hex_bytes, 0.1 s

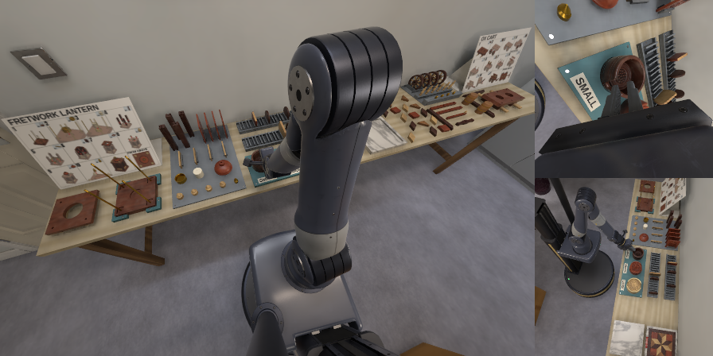R -14 592 461, -21 74 64, -24 -67 70, 15. Base. Head -12 57. Camera 1486, 0 84 54, 100 0 0

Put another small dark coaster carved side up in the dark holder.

8098497DF80A80389CC85800800800800800
